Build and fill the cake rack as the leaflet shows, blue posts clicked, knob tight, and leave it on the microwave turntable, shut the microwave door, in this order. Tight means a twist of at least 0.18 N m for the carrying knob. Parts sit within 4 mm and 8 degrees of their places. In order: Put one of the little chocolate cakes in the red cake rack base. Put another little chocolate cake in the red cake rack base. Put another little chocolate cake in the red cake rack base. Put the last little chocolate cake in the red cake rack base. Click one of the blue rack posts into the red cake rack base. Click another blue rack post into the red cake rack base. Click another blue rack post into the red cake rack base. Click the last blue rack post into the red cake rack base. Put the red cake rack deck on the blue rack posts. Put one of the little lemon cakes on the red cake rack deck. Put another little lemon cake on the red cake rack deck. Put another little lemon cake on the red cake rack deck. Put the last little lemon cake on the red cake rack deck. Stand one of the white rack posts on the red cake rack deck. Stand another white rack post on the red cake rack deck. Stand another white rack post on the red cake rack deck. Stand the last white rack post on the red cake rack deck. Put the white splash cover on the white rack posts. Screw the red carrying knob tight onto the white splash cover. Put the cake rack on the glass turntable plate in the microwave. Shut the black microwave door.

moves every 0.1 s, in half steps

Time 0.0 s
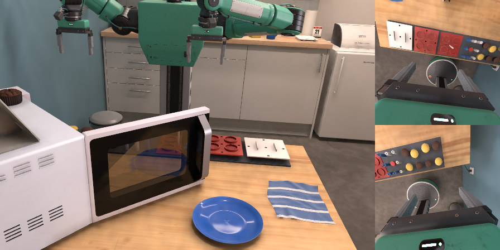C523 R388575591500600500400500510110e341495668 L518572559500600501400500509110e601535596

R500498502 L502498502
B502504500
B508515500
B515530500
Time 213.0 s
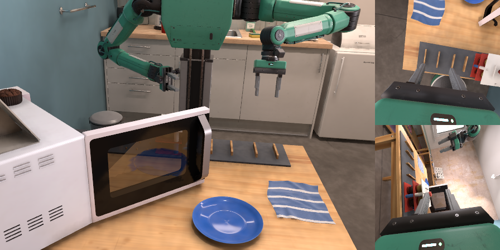C523 R491610612551500414500400500042e392594717 L576598549498597475400500509062e658530605

hold
hold
hold
hold
hold
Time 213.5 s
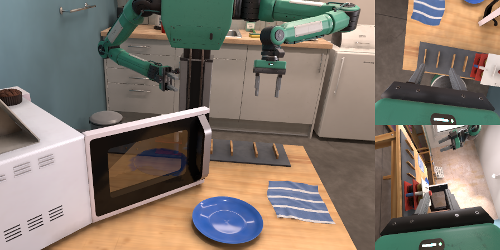C523 R491610612550500414500400500042e393594718 L576598549498597475400500509062e658530605

hold
B503496503
B511487510
B521476519
B530466526
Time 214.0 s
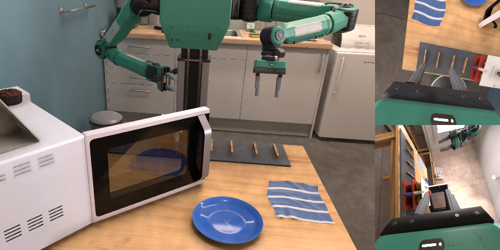C523 R488609608553500415501400500042e386594711 L575598547498597475400500506062e655530605

R492502496 B536459531
B539456534
B538458533
B533462530
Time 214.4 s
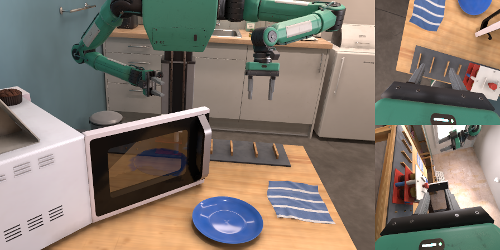C523 R475610590561500421500400500042e365594684 L567598538501597475400500496062e643530605

B526470524
B518480516
B508491507
hold
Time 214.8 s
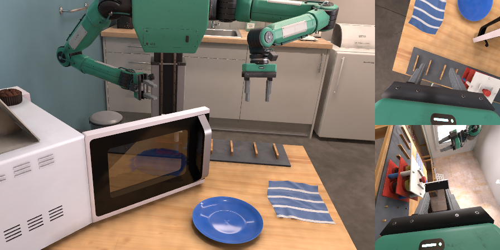C523 R470610581565500424500400500042e355594669 L564598534502597475400500491062e637530605

hold
hold
hold
hold
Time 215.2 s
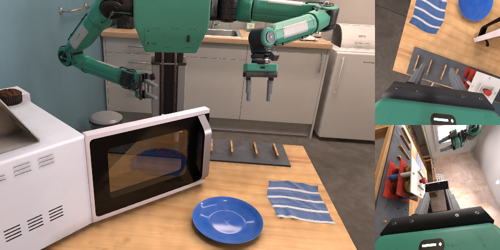C523 R471610582565500424500400500042e356594670 L565598534502597475400500491062e637530605

hold
hold
hold
hold
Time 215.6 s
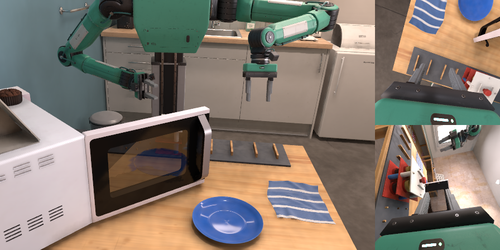C523 R471610582565500424500400500042e356594670 L565598534502597475400500491062e637530604

R500512500500500500520
R503530496
R505558493
R509580491
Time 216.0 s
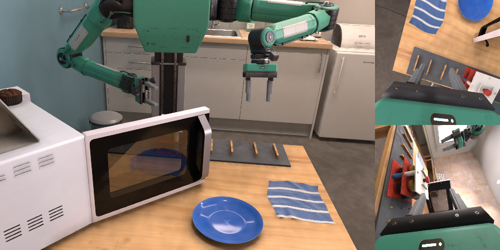C523 R471617581565500424500400500062e355596665 L565598534502597475400500491062e637530604

R512588490
R511586491
R507566495
R503542496
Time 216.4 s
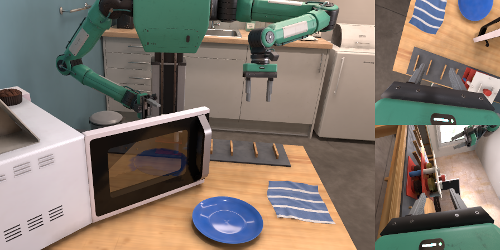C523 R474634578565500424500400500062e358602656 L565598534502597475400500491062e637530604

R502520498
R500506500
hold
hold
hold
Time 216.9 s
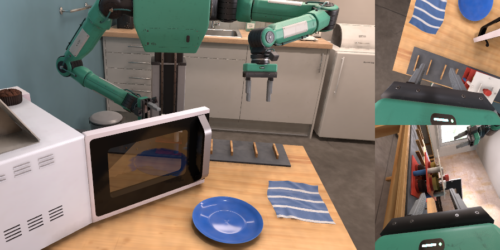C523 R474637578565500424500400500062e358603654 L565598534502597475400500491062e637530605

R509502493
R521504483
R526504473500500498500
R526504473
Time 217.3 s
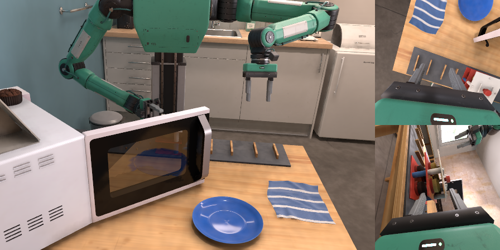C523 R478637575565500424500400500062e362606653 L565598534502597475400500491062e637530605

R524502473e531522496
R522498475e528518500
R519498478e525516497
R517500482e521514495
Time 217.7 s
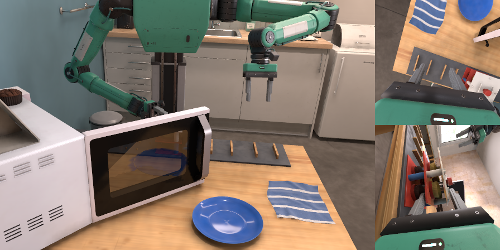C523 R483638569565500424500400500062e368610652 L565598534502597475400500491062e637530605

R510498489e513510496
Re504504499
hold
hold
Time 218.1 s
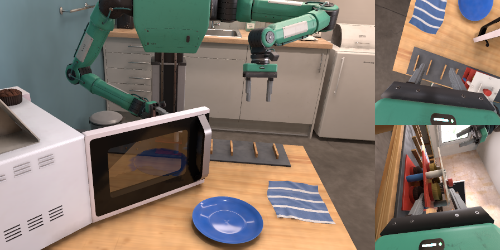C523 R484638567565500424500400500062e370612652 L565598534502597475400500491062e637530605

R498500502500498500460
R498500502500498500460
R498500502500500500460
R498500502500500500460
R498500502500500500460
R498500502500500500460
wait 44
R498498502
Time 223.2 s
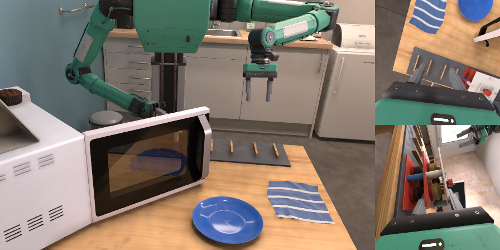C523 R484638567565500424500400500051e369611651 L565598534502597475400500491062e637530605

R498486502
R498470502
R498452502
R498440498
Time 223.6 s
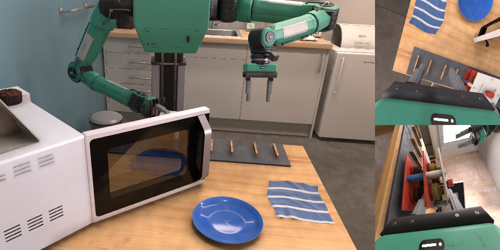C523 R484632567566503425502400498051e370611657 L565598534502597475400500491062e637530605

R491444489495506495500e516500529
R485452478495510495500e526502532
R475462464495518495500e538506534
R463470450495526495500e548510533
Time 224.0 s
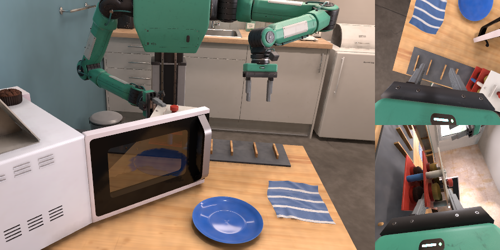C523 R479624561558502419501400498051e378611668 L565598534502597475400500491062e637530605

R453476443494532497500e557514528
R452478439494532497500e560514519
R450480438494530497500
R450480438494530497500
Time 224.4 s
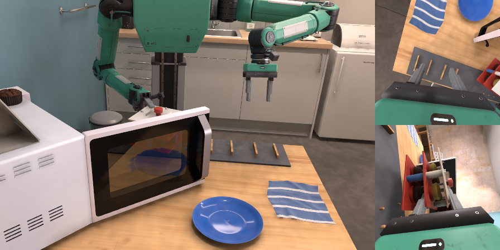C523 R468622549538501407501400499051e395613677 L565598534502597475400500491062e637530605

R450480438494532497500
R450480436494532497500
R450478436494530497500
R448478438494530499500
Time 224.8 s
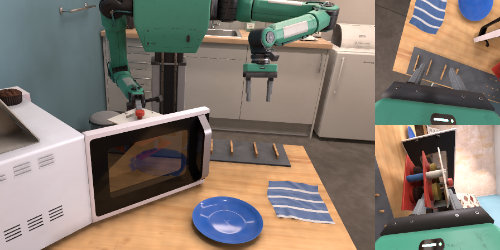C523 R458620536515501401500400499051e414616678 L565598534502597475400500491062e637530605

R448478438494530499500
R448478438494530499500e557522453
R450476440494530499500
R453478447494528499500
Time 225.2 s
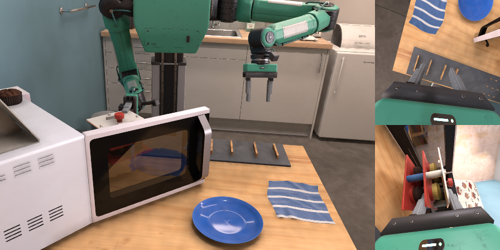C523 R447617523492501400500400499051e429619670 L565598534502597475400500491062e637530605

R465480459494520499500
R478482473494512499500
R488486488494506499500
R494490497
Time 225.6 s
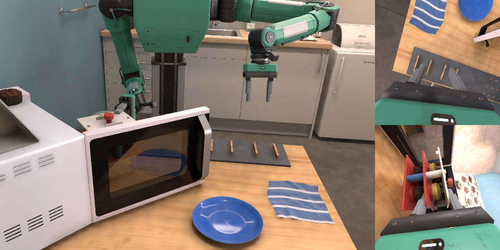C523 R443616518483500401499400500051e434621664 L565598534502597475400500491062e637530605

hold
hold
hold
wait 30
R490492488494504501500
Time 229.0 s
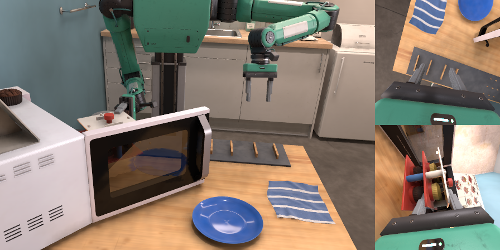C523 R443616518483500401499400500051e434621664 L565598534502597475400500491062e637530605

R480492473494508501500
R471490460496512501500e479518447
R468492453496514501500e472520438
R465492449494516501500e489516436
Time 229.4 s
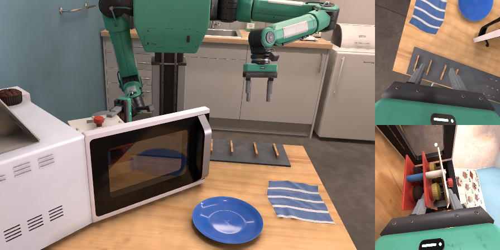C523 R437616509474500403500400500051e433623655 L565598534502597475400500491062e637530605

R465492449494516501500
R465492449496518501500
R463492448496520501500
R461492444496522501500e503508424
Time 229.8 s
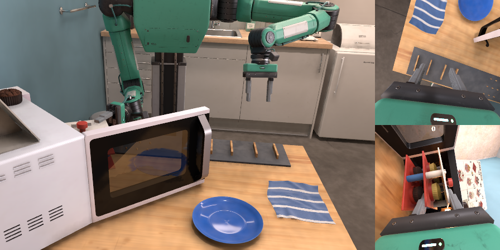C523 R429616497460500408500400500051e437625641 L565598534502597475400500491062e637530605

R458494442496522501500e480508414
R458494440496522501500e480504410
R458492440495524503500
R460492442495524503500
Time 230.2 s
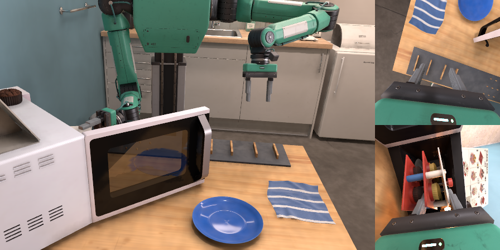C523 R420616483443500418501400500051e436625623 L565598534502597475400500491062e637530605

R460492442496522501500
R459494444496522501500
R455492445495522503500
R453494445495514503500
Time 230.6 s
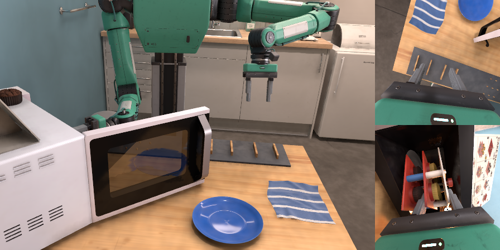C523 R411616471430500428501400500051e438622605 L565598534502597475400500491062e637530605

R451494447
R451494449
R448492450
R448492450
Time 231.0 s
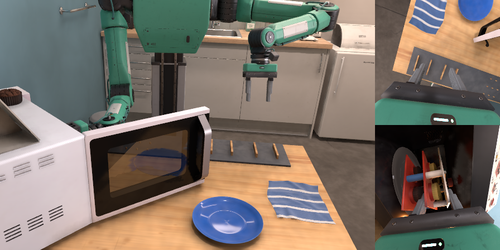C523 R401616459430499428501400500051e432619593 L565598534502597475400500491062e637530605

R448494452
R455498459
R464500467498500502500
R476506481
